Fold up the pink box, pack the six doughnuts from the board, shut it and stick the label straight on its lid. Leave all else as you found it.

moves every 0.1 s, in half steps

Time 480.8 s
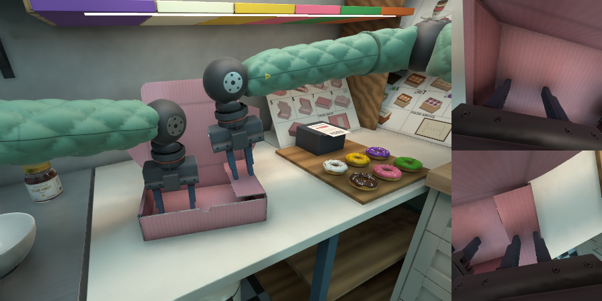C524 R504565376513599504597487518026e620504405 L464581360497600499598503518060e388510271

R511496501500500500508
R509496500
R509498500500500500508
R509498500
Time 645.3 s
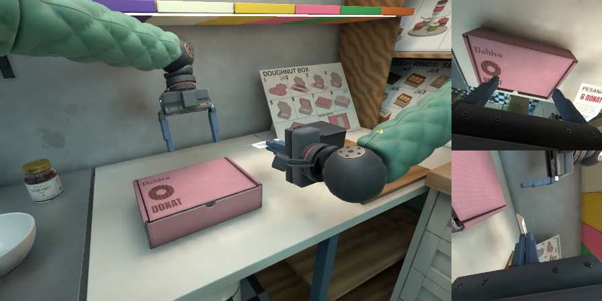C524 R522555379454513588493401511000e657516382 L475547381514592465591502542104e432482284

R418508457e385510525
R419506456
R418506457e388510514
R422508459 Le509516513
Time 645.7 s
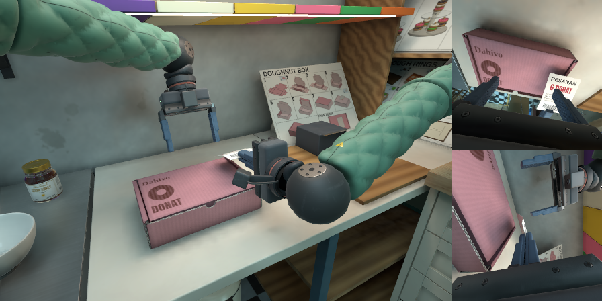C524 R507558371454513588493401512000e633518387 L475547381514592465591502542104e432483284

R426506461
R433502464
R444510470
R455504478
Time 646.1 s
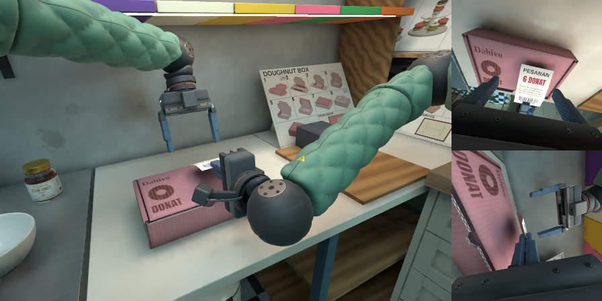C524 R492560364454513588493401512000e614520387 L475547381514592465591502542104e432482284

R474500485
R489498490
hold
hold
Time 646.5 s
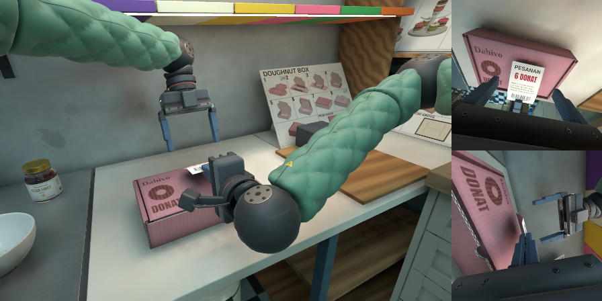C524 R487560362454513588493401512000e610521387 L475547381514592465591502542104e432482284

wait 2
L499498497502500501495
R501502498 L499502497
R502506501 L499504497504500502485
R500508500 L499506497505500503500
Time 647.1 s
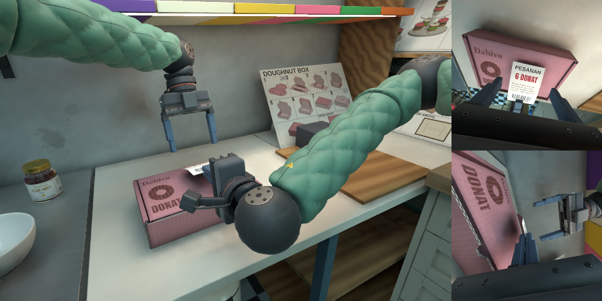C524 R488561362454513588493401512000e610522387 L475548381513593465591502542092e432482283

R498506499 L499506497505500503500
R498506499e497506501 L498510495505500503490
R501506498 L497510496508498502500
R500506496498500499500 L499508497508498502500
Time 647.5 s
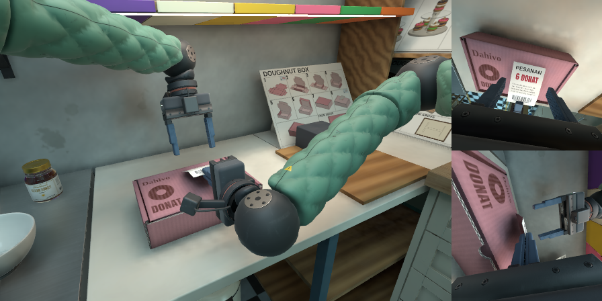C524 R488563363454513588493401511000e610522387 L475550381512595470591502542079e430481282

R500508496 L500510496507500504491
R499506497498500499500 L499508497505500503500
R502506496498500499500 L499508497505500503500
R500508496496500498500 L499510497505500503490
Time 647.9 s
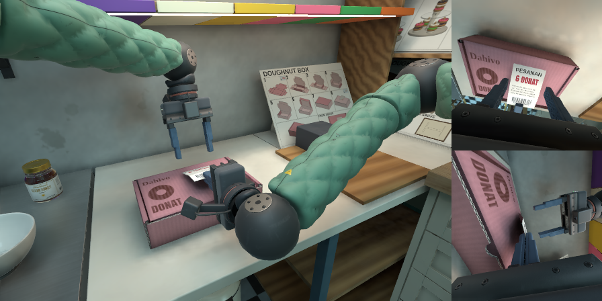C524 R488565363454515588493401513000e610523387 L475553381510596474590502543070e429481281

R500506496496500498500 L500510496507500504500
R500506496496500498500 L499508497507500504500
R500506496496500498500 L499508497507500504490
R501506498496500498500 L501510498505500503500
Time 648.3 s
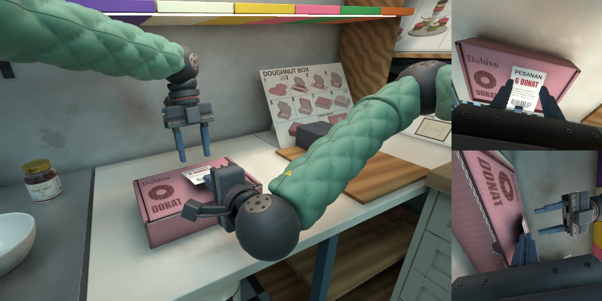C524 R488567362455518587491402516000e611525387 L476556380507597479590503543050e428481280

R501506498496500498500 L499512497505500503500
R502504496496500498500 L497510496505500503492
R500504496 L497508496507500504500
R499502497496500498500 L499508497507500504496
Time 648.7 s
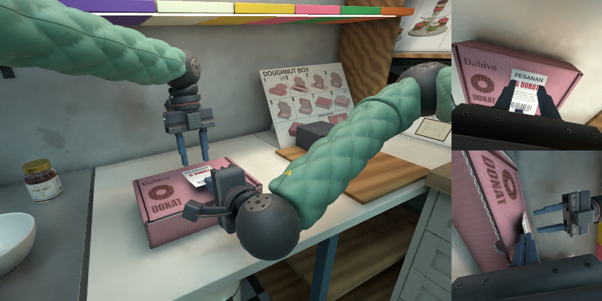C524 R488568362455521587490402518000e611526387 L475559380505598482590503543042e427481279

R499502497e497500501 L499508497505500503500
R501500498 L499506497504498500500e506514505
L499502497
L499494497502500501500
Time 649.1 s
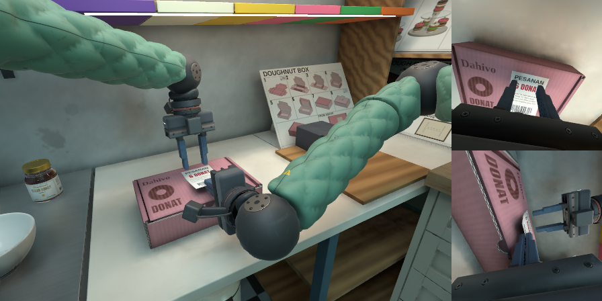C524 R488569362455522586490403520000e611524387 L475561380504599485590502544038e427481278

hold
R500498496
hold
hold
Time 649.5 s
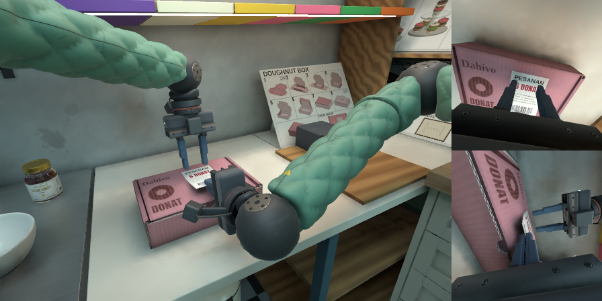C524 R488569362455522586490403520000e611525387 L475561380504599486590503543038e427481278

hold
hold
hold
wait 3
L500500500505500503500
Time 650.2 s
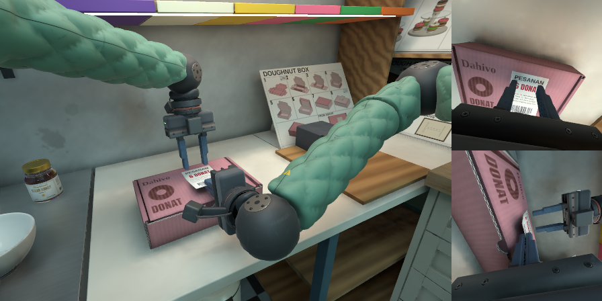C524 R488569362455522586490403520000e611525387 L475561380504599486590503543038e427481278

L500504504513500506500
L499506506514500507500
L497506505509500504500
L498508504
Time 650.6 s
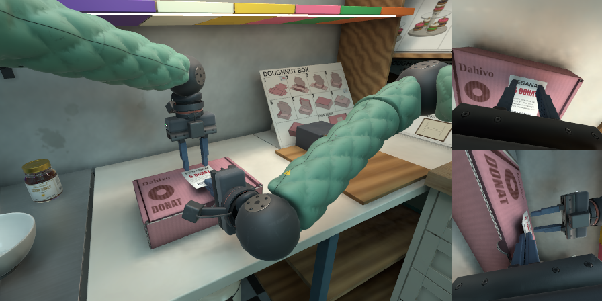C524 R488569362455522586490403520000e611525387 L475563381500600493590503543038e427480277

L500506500
L501504498
L500502496
L500502496
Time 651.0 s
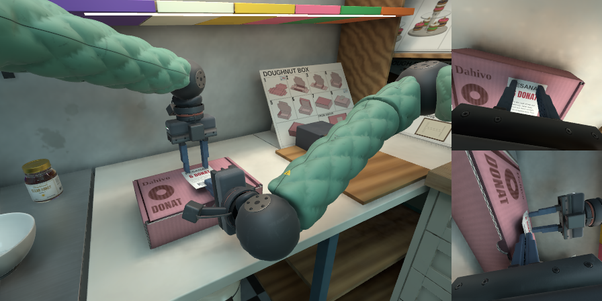C524 R488569362455522586490403520000e611525387 L475565381500600493590503543038e427481278

L499500497
L501500498
L501500498
L501500498
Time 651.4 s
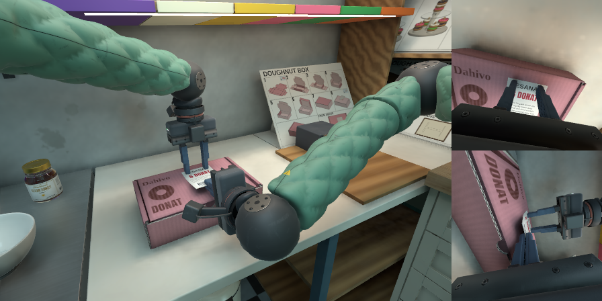C524 R488569362455522586490403520000e611525387 L476565381500600493590503543038e427481278

L501502498
hold
L499498497
hold
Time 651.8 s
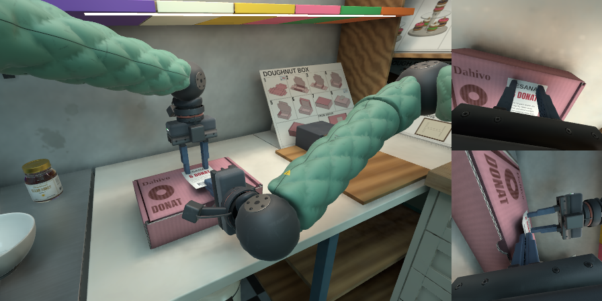C524 R488569362455522586490403520000e611525387 L475565381500600494590503543038e427481278

hold
hold
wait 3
L500500496
hold
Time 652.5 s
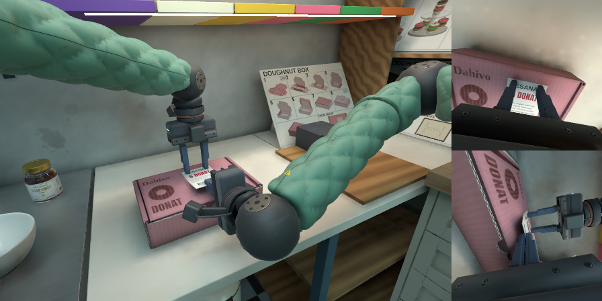C524 R488569362455522586490403520000e611525387 L475565381500600494590503543038e426481278

L500502496
hold
L501504498
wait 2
R499496497500500500509
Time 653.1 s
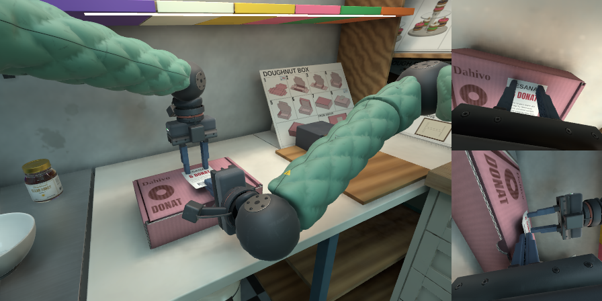C524 R488569362455522586490403520000e611525387 L476565381500600494590503543038e426482278

R499494497
R502492496
R504494493
R505496489
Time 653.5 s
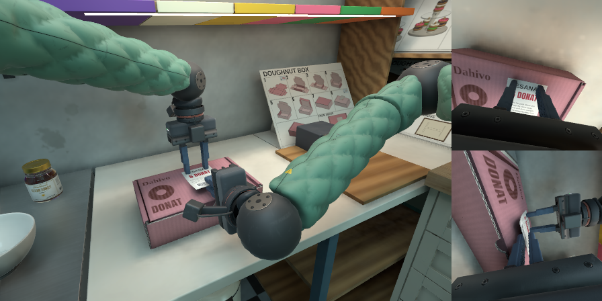C524 R489568362455522586490403520009e611524387 L476565381500600494590503543038e427482278

R504498487
R504496487
R504496487
R504496487
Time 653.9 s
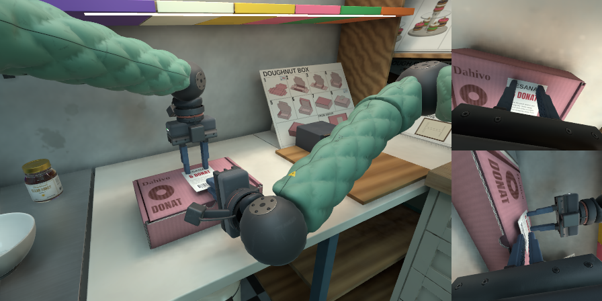C524 R490568360455522586490403520009e611525387 L476565381500600494590503543038e427482278

R504496488
R505496489
R506496487
R506496487
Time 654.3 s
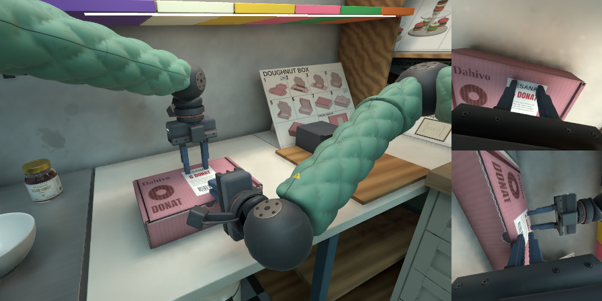C524 R491568357455522586490403520009e610525387 L476565381500600494590503543038e427482278

R504496487
R504498487
R504498487e496500500
R503496490
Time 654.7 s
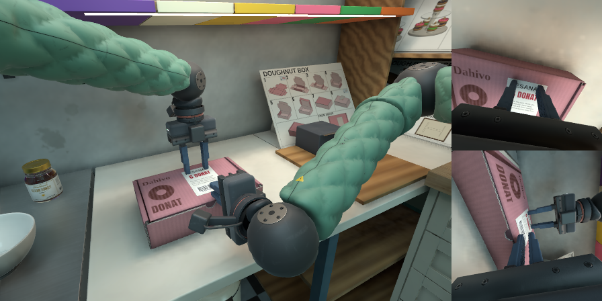C524 R492568355455522586490403520009e610525387 L476565381500600494590503543038e427482278

R501496494
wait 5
R501498498
hold
hold
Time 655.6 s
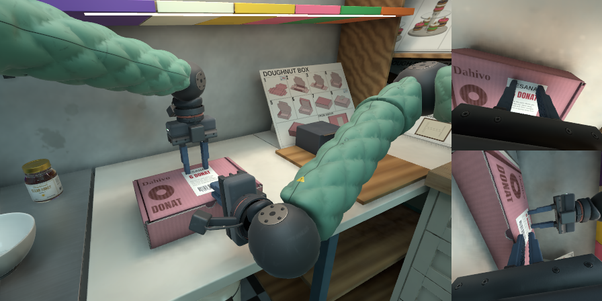C524 R492568355455522586490403520009e610525387 L476565381500600494590503543038e427482278

R511496483495500497500
R520498470489500495503
R522506464484500492503
R519516471480500490497
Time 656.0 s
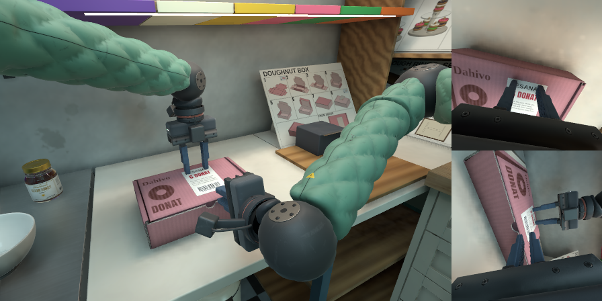C524 R495568350456530585486405526012e610526387 L476565381500600494590503543038e427482278

R513526487479500489496e515510501
R504530500480500490500
R498526508487500494497
R495516511
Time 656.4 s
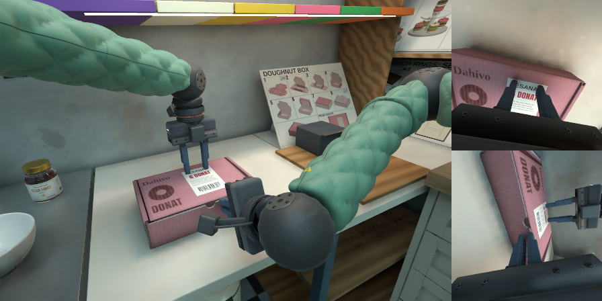C524 R497573350458543580480410539005e613528387 L476565381500600494590503543038e427483278

R496508507501500498497
L500504496
R498500499500500500500
hold
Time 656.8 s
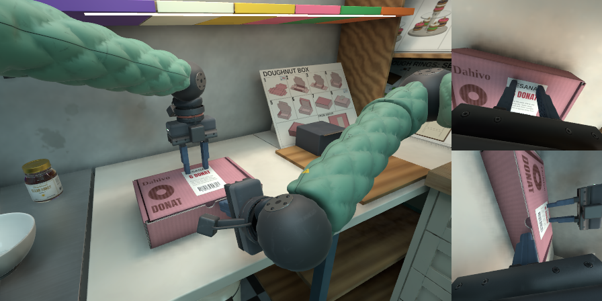C524 R496575350458543580480410539000e613529387 L476565381500600494590503543038e427482278

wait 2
L501502494
L504502488
L507502481
L510500476
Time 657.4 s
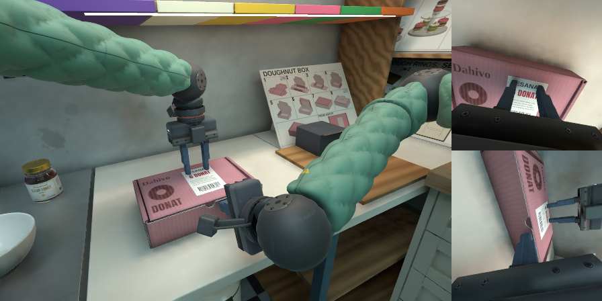C524 R496575351458543580480410539000e613529387 L476565380500600494590503544038e426482277

L512500472
L512500470
L512500472
L512500472
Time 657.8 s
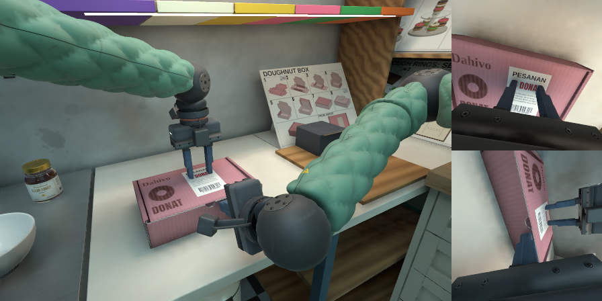C524 R496575351458543580480410539000e613529387 L478565375500600494590503544038e424481275

L512500472
L512500475
L512500475
L512500472
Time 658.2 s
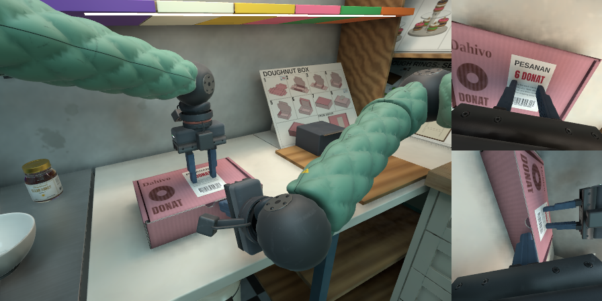C524 R496575351458543580480410539000e613529387 L481566370500600494590503543038e423480272

L512500472
L512500472
L511500474
L511500474
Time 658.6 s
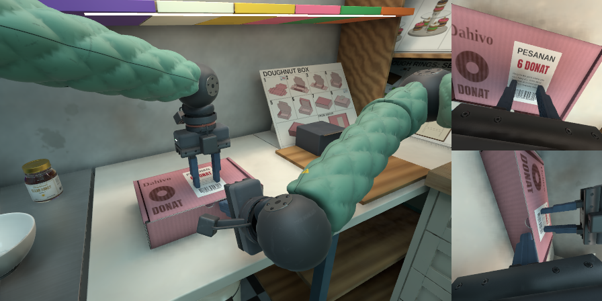C524 R496575350458543580480410539000e613529387 L483566365500600494590503544038e421479270

L512500475
L512500475
L509500478
L506500483
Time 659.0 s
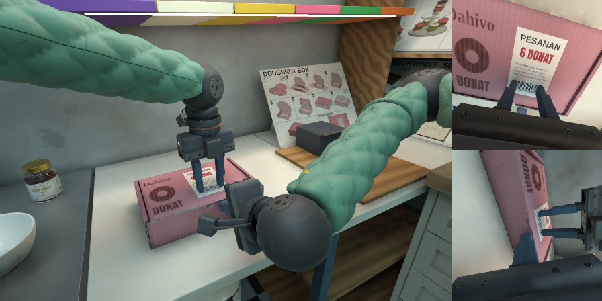C524 R496575350458543580480410539000e613529387 L486566361500600494590503544038e420479268

L504498488
L503500495
hold
hold
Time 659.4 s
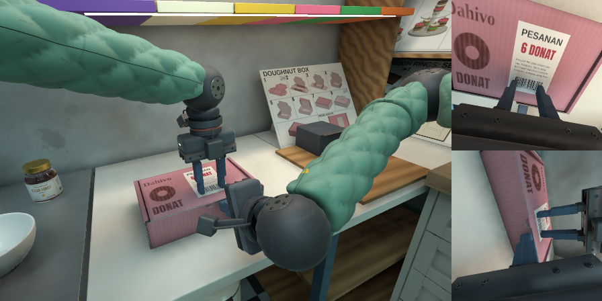C524 R496575351458543580480410539000e613529387 L486566360500600494590503544038e420478268

L497490501500500500492
L493482505501500498480
L482480527
L474486547500500500490e514520529
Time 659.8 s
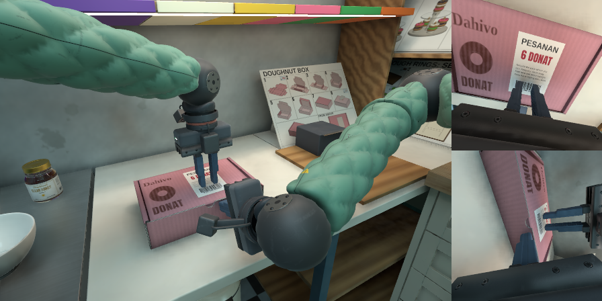C524 R496575351458543580480410539000e613529387 L484563364501600494590502544008e419479268

L469492563
L469494563500500500494
L472500553e522530537
L476506544
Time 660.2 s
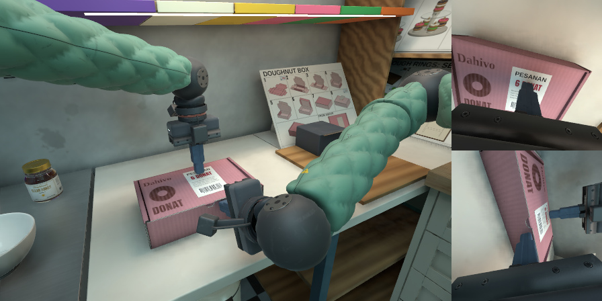C524 R496575351458543580480410539000e613529387 L478563375501600493590502543000e423482274

L484506528
L494506513
L497506501
hold
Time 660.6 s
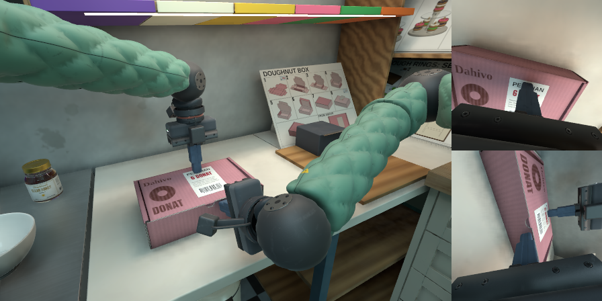C524 R496575351458543580480410539000e613529387 L476565379501600493590502543000e424484276

hold
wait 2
L502500496
L504500493
L504502488
